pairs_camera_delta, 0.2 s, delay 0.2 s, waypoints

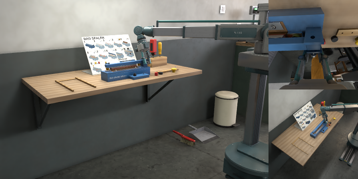R 91 -194 1818, 24 97 -6, 82 -17 55, 27. Base. Camera 1227, -1 -96 -27

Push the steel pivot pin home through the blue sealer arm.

position x=+9 y=-1 z=-13 rotation rx=+14.5 ry=-3.0 rz=+10.0 | base forward=+1 left=+0 turn_left=+0.0
